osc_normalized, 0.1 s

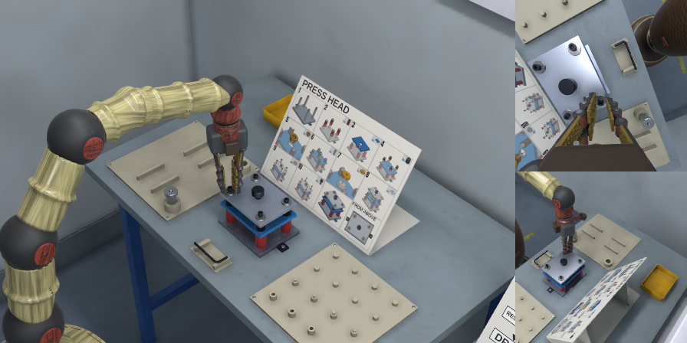R 622 -49 131, 0 0 -100, -82 57 0, 21. Base. Camera -514 -1050 1470, 59 47 -65, 62 -79 -1

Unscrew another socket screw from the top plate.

[0.004, -0.003, 0.001, -0.006, -0.001, -0.346, 0.88, 0.000, 0.000, 0.000]
